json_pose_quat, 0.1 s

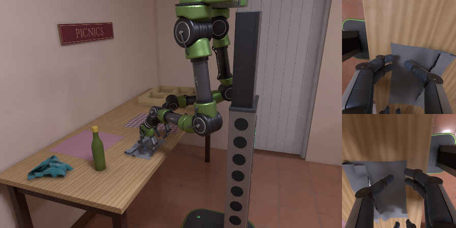R 383 -99 47, 2 0 -100, -100 0 -2, 21, tips 0 -19 146, 12 19 146, -12 19 147. L 386 97 46, 2 0 -100, 100 0 2, 21, tips 0 20 145, 12 -19 147, -12 -19 147. Base. Camera -222 1261 726, 35 -87 -34, -93 -36 -3
{"right": {"position": [0.383, -0.099, 0.047], "rotation": [0.010, -0.708, 0.706, -0.007], "gripper": 0.021, "thumb": [0.000, -0.019, 0.146], "index": [0.012, 0.019, 0.146], "middle": [-0.012, 0.019, 0.147]}, "left": {"position": [0.386, 0.097, 0.046], "rotation": [0.008, 0.705, 0.709, 0.008], "gripper": 0.021, "thumb": [0.000, 0.020, 0.145], "index": [0.012, -0.019, 0.147], "middle": [-0.012, -0.019, 0.147]}, "base": [0.000, 0.000, 0.000]}

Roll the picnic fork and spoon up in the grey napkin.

{"right": {"position": [0.380, -0.098, 0.034], "rotation": [0.002, -0.708, 0.706, 0.000], "thumb": [0.000, -0.019, 0.145], "middle": [-0.012, 0.019, 0.146]}, "left": {"position": [0.383, 0.097, 0.033], "rotation": [0.002, 0.706, 0.709, 0.001], "gripper": 0.022}}
